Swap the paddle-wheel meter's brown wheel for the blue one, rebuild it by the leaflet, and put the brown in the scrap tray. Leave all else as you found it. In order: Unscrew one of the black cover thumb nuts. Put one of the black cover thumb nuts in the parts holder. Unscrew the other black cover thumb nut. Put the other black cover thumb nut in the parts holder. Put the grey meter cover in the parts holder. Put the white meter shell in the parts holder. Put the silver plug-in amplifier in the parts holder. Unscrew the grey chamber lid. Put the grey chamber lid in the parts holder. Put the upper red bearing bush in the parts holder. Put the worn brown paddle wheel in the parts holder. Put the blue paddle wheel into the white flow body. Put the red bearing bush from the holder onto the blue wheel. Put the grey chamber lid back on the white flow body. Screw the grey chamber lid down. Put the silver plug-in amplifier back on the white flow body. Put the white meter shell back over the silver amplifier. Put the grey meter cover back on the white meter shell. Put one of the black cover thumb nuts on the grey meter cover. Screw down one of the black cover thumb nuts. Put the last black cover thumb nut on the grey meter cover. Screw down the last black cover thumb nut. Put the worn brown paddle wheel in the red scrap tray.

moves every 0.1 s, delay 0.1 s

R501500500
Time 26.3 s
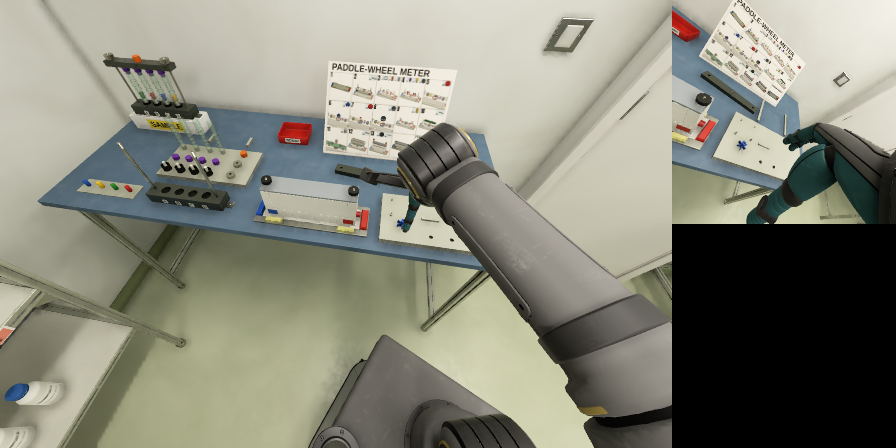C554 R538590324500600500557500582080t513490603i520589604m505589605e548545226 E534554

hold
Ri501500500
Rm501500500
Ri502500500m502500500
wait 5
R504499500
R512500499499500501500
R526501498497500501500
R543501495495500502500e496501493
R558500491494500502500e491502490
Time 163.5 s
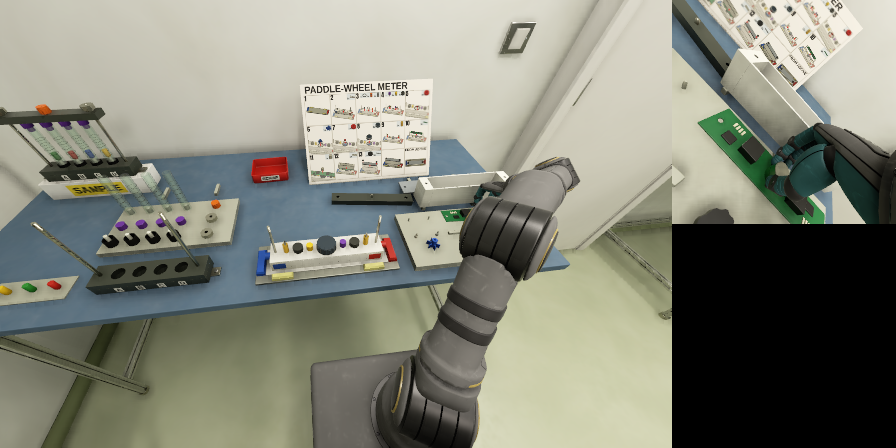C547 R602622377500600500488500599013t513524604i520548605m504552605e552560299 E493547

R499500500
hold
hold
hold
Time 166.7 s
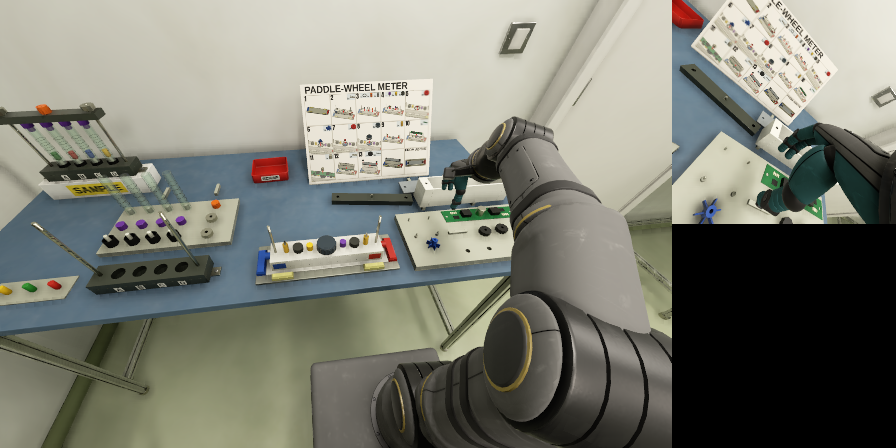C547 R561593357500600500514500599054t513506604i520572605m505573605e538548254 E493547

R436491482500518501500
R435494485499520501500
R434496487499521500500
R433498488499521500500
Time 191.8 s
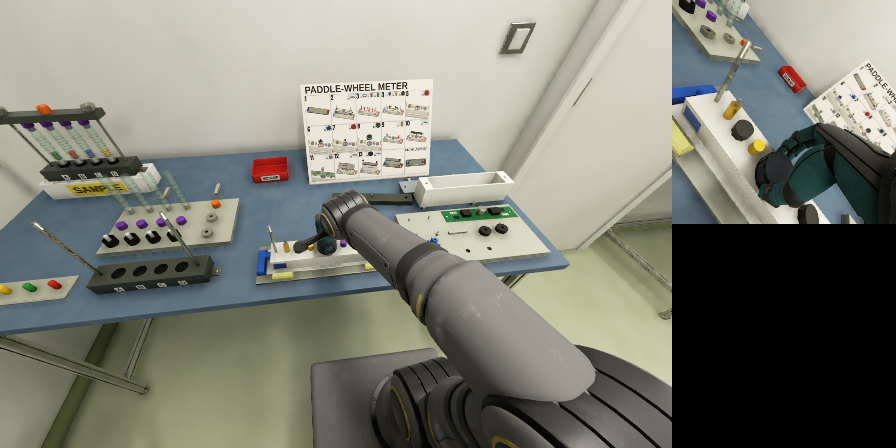C547 R494616343500600499457501590040t515513605i520565605m505566605e539548252 E493547

R501500502501445500500
R501500503501455501500t498510498i500495499m500495499
R500499503500469501500t499500500i499500500m500501500
R500499503500484501500t499499500i500501500
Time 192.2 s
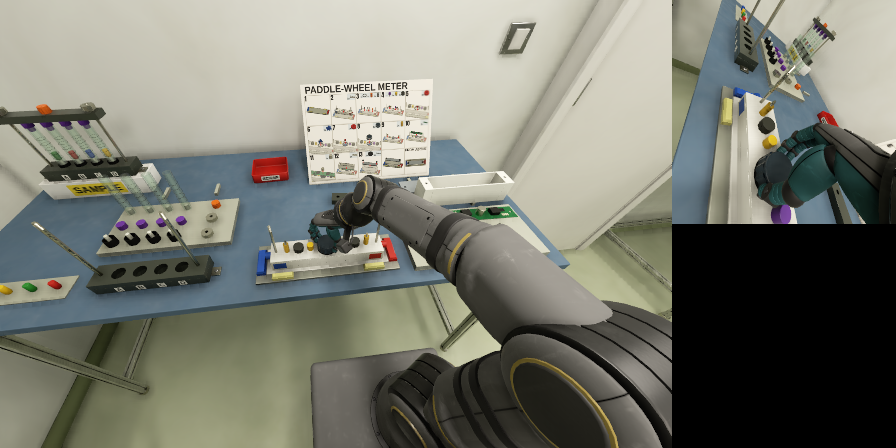C547 R494616343500600500416500554041t516511605i520565605m505565605e543548260 E493547

R501499502499496500500t499499500i500502500m500502500
R501500502499509500500t498500500i500503500m500503500
R501500501499525500500t499499500i500503500m500504500
R500500500500541500500t499497500i500504500
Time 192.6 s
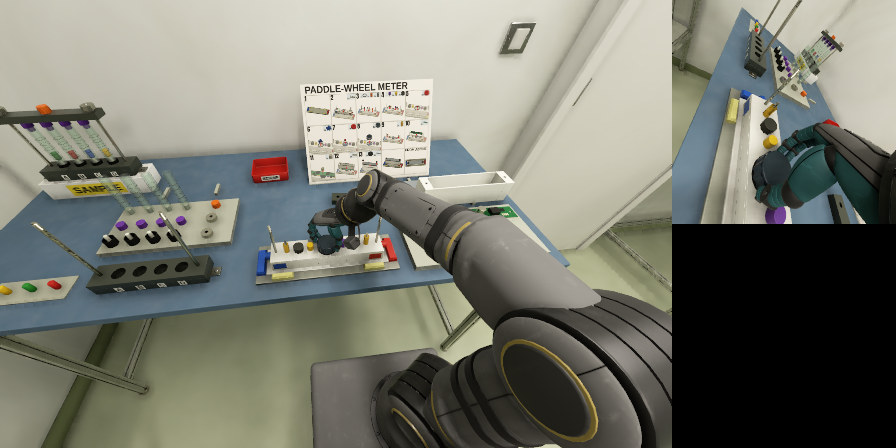C547 R494616343500600500419500559047t515509605i520568605m505569605e543548259 E493547

R500500500500552500500
R500500500500557500500
R500500501500559500500t499500500
R500500501500561500500t498501500
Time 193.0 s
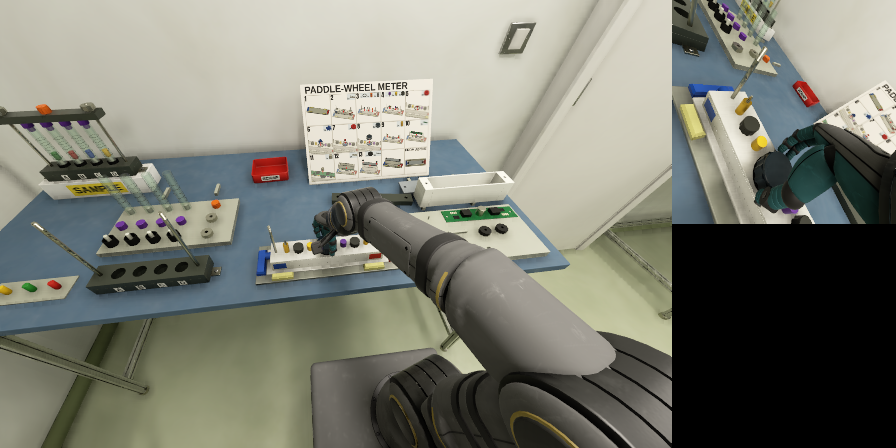C547 R494616343500600499469501595051t515507605i520570605m505570605e538548251 E493547

R500500501500564500500
R500500501501566500500
R500500501501563499500
R500499501501556499500t500502500i500498500m500498500
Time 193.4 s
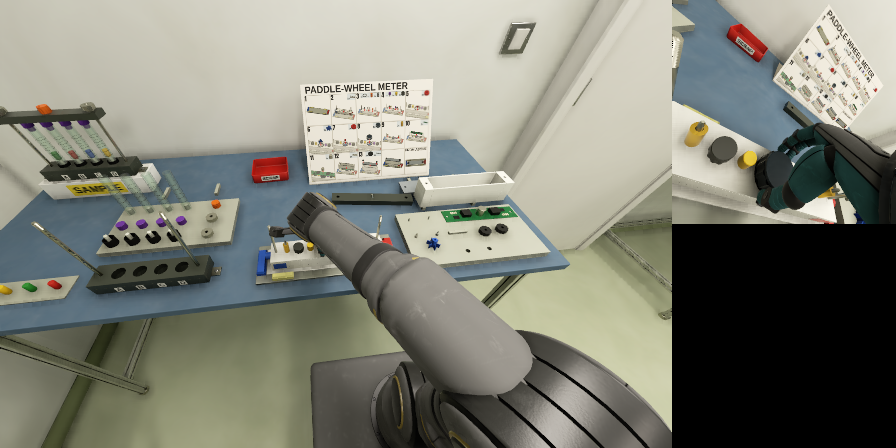C547 R494616343500600499550500587050t513508605i520570605m505570605e529548256 E493547

R500499501501541500500t500505500i500495500m500495500
R501499501501526500500
R501499501500510500500t500504500i500495500m500495500
R501500500500499500500i500499500m500499500
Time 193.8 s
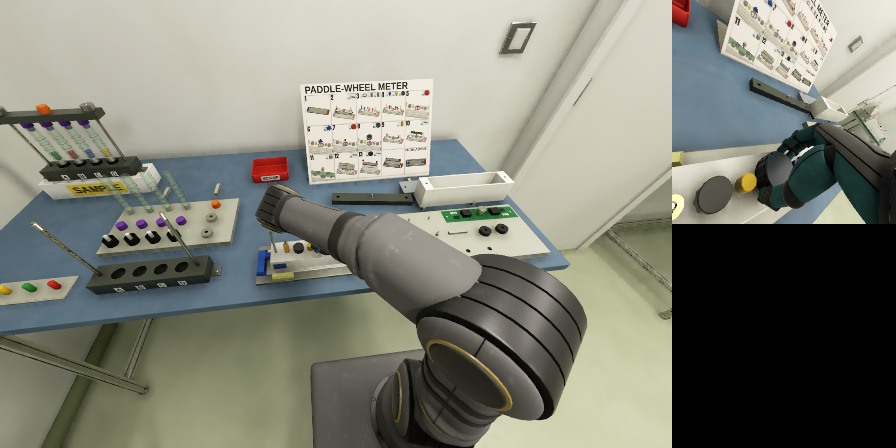C547 R494616343500600500573500569044t513510605i520566606m505567605e529547268 E493547

R500500500499483500500t501510499i499496499m500496499
R500500500500468500500t502518497i499493499m500493498
R500500500499451500500t501520497i499491499m500491498
R501500500500440501500t501520496i499489499m500490498
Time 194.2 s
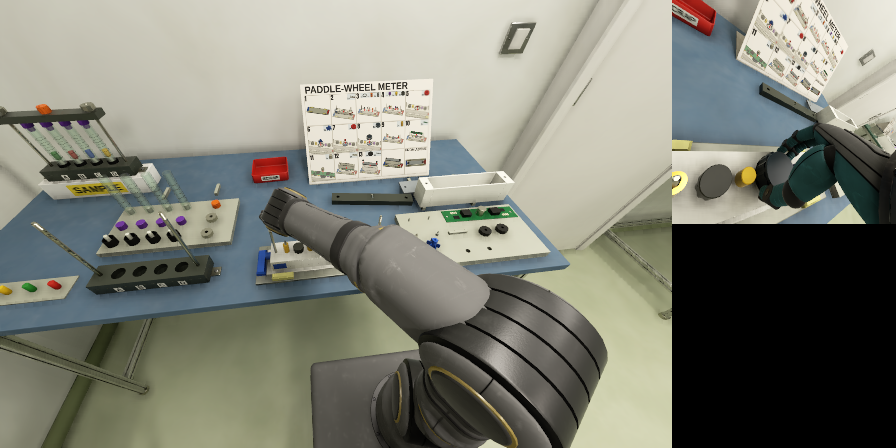C547 R494616343500600499541501591041t513513605i520566605m505567605e528548258 E493547

R501499501500435501500
R501499501501435501500
R501499502501437500500i499489498
R501500502500438500500
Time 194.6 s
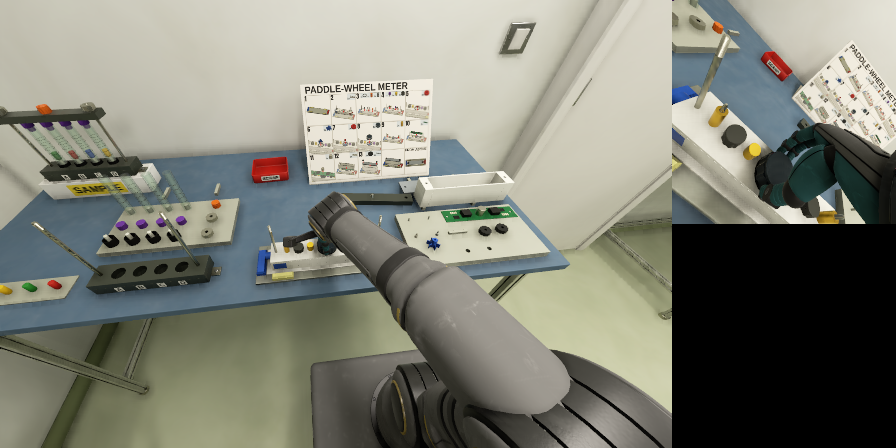C547 R494616343500600500476500597041t514512605i520565606m504566605e536549250 E493547

R501500502500441500500
R501500502500444500500
R501500502500454501500t499512498i500495499m500495499
R500500502500467501500t499501500i500499500m500499500
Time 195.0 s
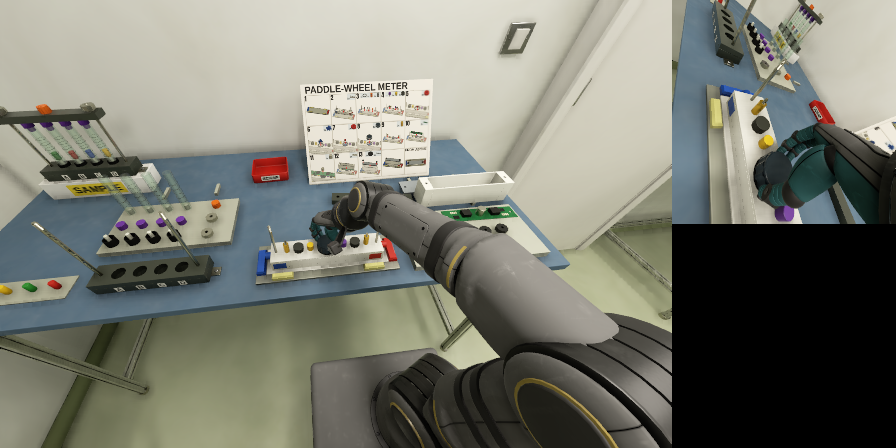C547 R494616343500600500418500558041t515511605i520565605m505565605e543548258 E493547

Rt499499500i500501500m500501500
R500499502500494500500t499499500i500502500m500502500
R501500501499508500500t499499500i500503500m500503500
R501500500499524500500t499499500i500503500m500504500
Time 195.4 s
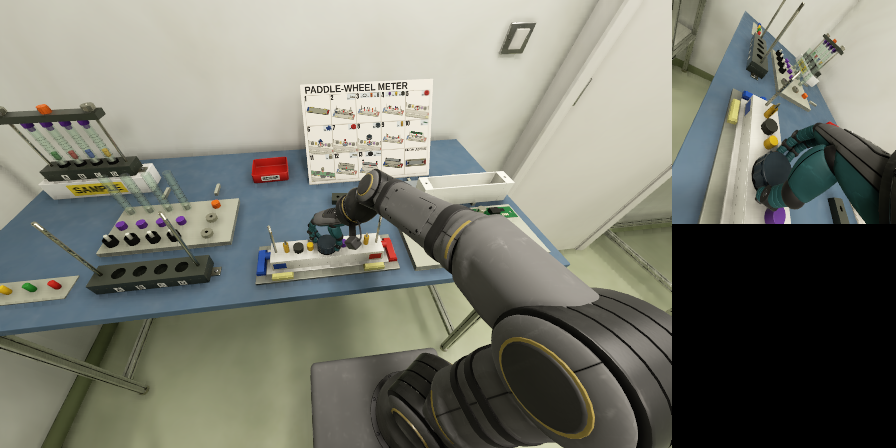C547 R494616343500600500416500554046t515508605i520567605m505567605e542547261 E493547

R500500500499539500500t499498500i500503500m500504500
R500499500500551499500
R500499500500557500500t499499500i500502500
R500500500500560500500t499500500
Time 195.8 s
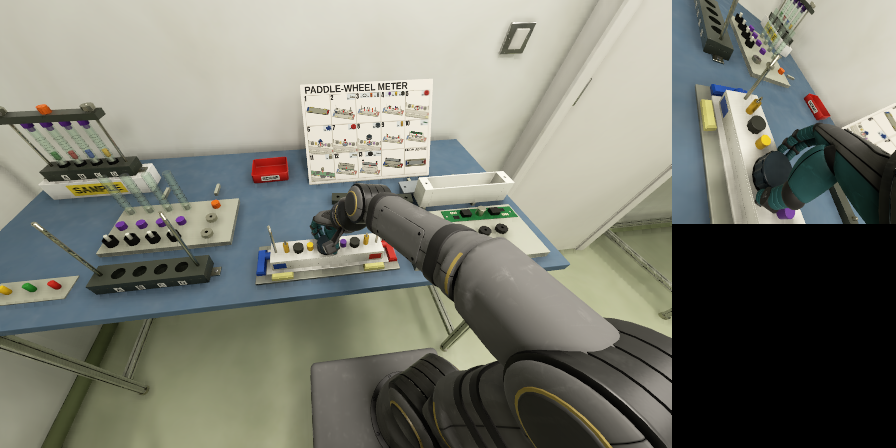C547 R494616343500600500460500592051t514507605i520570605m505570605e540548253 E493547

R500500501500560500500t499501500
R500501501500563500500t499501500
R500500502500566500500m501500500
R500500501501564500500
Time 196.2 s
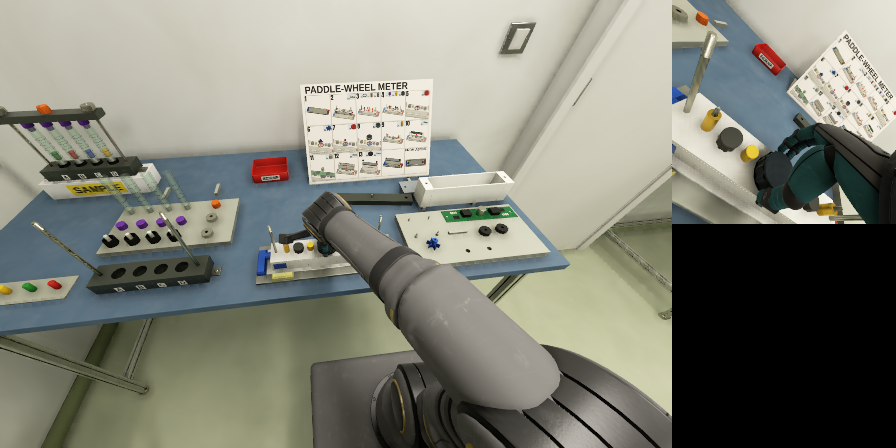C547 R494616343500600499522501597050t513507605i520570605m505571605e530548252 E493547

R500499501501557499500
R501499501501542499500
R501499501501527500500
R501499501500513500500
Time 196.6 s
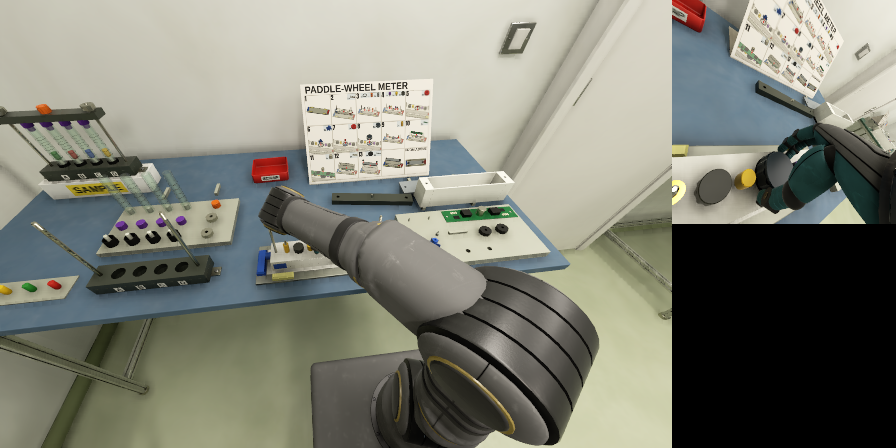C547 R494616343500600500571500571050t513508605i520570605m506571605e529547267 E493547

R500500500500505500500
hold
hold
hold
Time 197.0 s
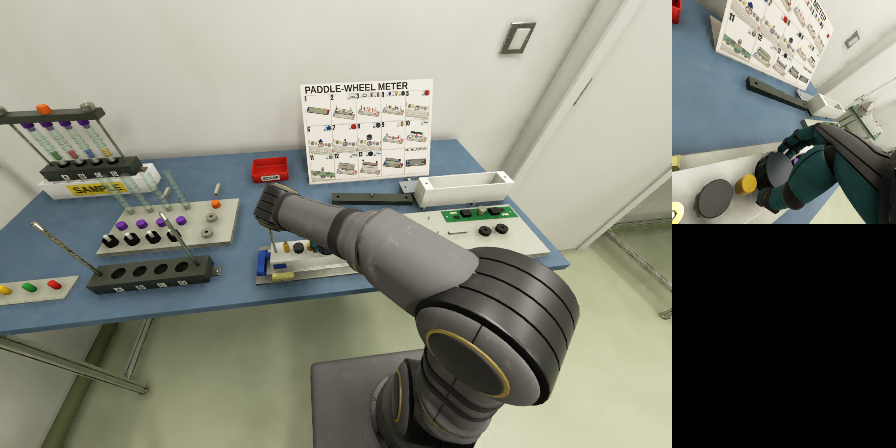C547 R494616343500600500574500568050t513508605i520570605m506570605e529547269 E493547

Rt500501500i500498500m500498500
Rt500505500i500495500m500495500
R501499501500498500500
R501499501500494500500i500495500m500495500
R501499501500481500500t499500500i500496500m499500500
R501500500500466500500t500507499m500497499
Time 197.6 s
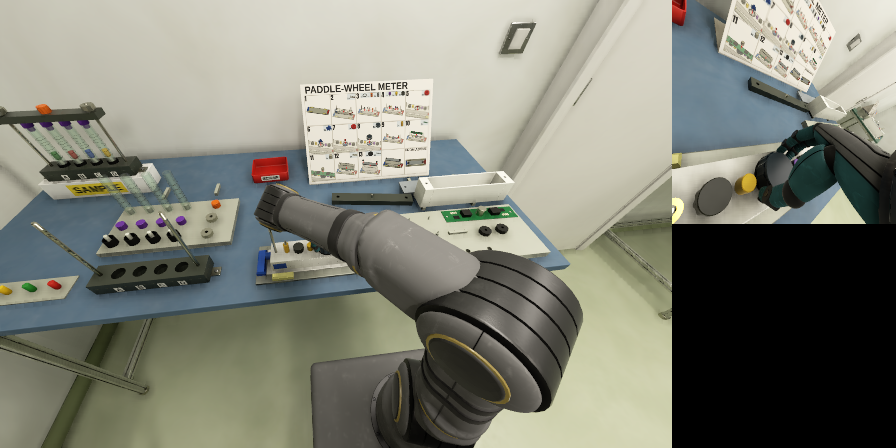C547 R494616343500600500565500576043t513510605i520565605m505567605e529547266 E493547

R500500500499449500500t500515498i499495499m500494498
R501500500500439501500t501521497i499492499m500491498
R501499501500435501500t500519497
R501499501501435501500t500520496i499490498m500489498
